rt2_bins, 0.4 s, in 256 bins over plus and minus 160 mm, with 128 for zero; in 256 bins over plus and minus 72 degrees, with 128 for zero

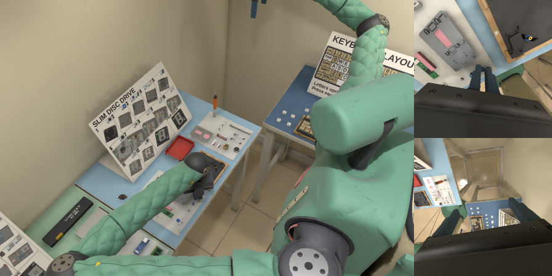R 543 -718 1226, 0 0 -100, 0 -100 0, 110. L 483 -34 823, 0 0 -100, -78 -62 0, 10. Camera 174 535 1978, 27 -57 -78, -90 -44 0

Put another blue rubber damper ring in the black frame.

0 128 128 128 128 128 128 0 128 129 128 128 128 128 238
